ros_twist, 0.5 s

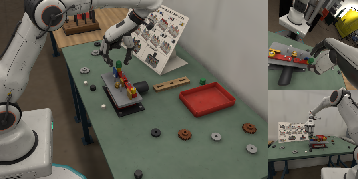R 500 259 141, 0 0 -100, -99 13 0, 44, tips 21 34 177, 33 99 178, 9 99 178, -14 58 90, -30 54 82. Base. Camera 358 -676 755, 17 75 -64, 98 -22 0

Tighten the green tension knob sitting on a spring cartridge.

twist: {linear: {x: -0.001, y: 0.000, z: -0.002}, angular: {x: 0.00, y: -0.01, z: 0.88}}
gripper: {position: 0.044}
thumb: {thumb_x: 0.000, thumb_y: 0.000, thumb_z: 0.000}
index: {index_x: 0.000, index_y: 0.000, index_z: 0.000}
middle: {middle_x: 0.000, middle_y: 0.000, middle_z: 0.000}
ring: {ring_x: 0.000, ring_y: -0.002, ring_z: 0.005}
little: {little_x: -0.001, little_y: 0.002, little_z: 0.005}
cmd_vel: {linear: {x: 0.000, y: 0.000}, angular: {z: 0.000}}
